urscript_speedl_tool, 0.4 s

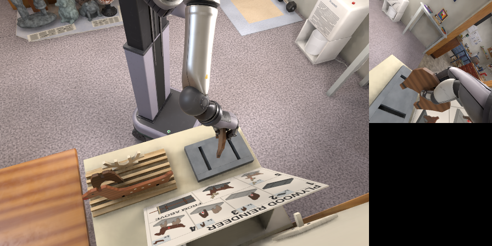R 135 621 349, 1 100 -3, 99 -1 12, 5, tips 13 29 105, 18 47 105, 3 46 105, -10 44 103. Base. Camera 794, 3 85 52, 100 -4 0

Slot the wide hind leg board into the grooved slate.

speedl(in_tool([0.019, 0.120, 0.064, -0.01, -0.03, -0.65]), a=5)
rq_move(255)
set_thumb([-0.004, -0.001, 0.000])
set_index([0.000, 0.000, 0.000])
set_middle([0.000, 0.000, 0.000])
set_ring([0.000, 0.000, 0.000])
set_base([0.000, 0.000, 0.000])
